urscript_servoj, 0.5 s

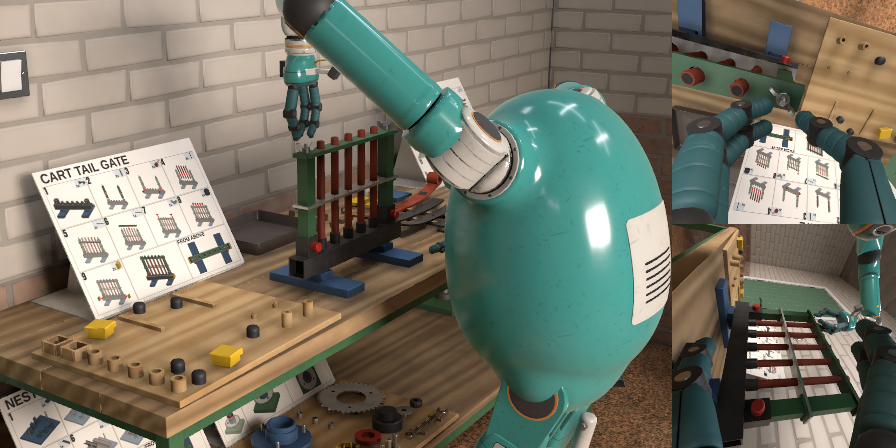R joints 69 80 -124 116 45 71 -10, 287 -174 961, 23 95 21, -23 -16 96, 126, tips 0 -75 146, 12 74 147, -12 74 147. L joints 139 55 -110 91 -48 83 154, 443 120 1177, 1 0 -100, -22 98 0, 21, tips 0 20 146, 12 -19 147, -12 -18 147. Torso joints 484. Base. Camera -721 1568 1523, 58 -77 -28, -80 -60 -1
servoj([1.2017, 1.3939, -2.1688, 2.0206, 0.7907, 1.2313, -0.1802]) # right
rq_move(0) # right
set_thumb([0.000, -0.075, 0.146]) # right
set_index([0.012, 0.074, 0.147]) # right
set_middle([-0.012, 0.074, 0.147]) # right
servoj([2.4247, 0.9546, -1.9164, 1.5828, -0.8330, 1.4558, 2.6956]) # left
rq_move(213) # left
set_thumb([0.000, 0.020, 0.146]) # left
set_index([0.012, -0.019, 0.147]) # left
set_middle([-0.012, -0.018, 0.147]) # left
set_torso([0.484])
set_base([0.000, 0.000, 0.0000])

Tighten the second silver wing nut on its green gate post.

servoj([1.2023, 1.3949, -2.1686, 2.0214, 0.7902, 1.2306, -0.1803]) # right
servoj([2.4455, 0.9464, -1.9632, 1.5905, -0.8125, 1.4266, 2.9197]) # left
rq_move(212) # left
set_index([0.012, -0.018, 0.146]) # left
set_middle([-0.012, -0.019, 0.147]) # left
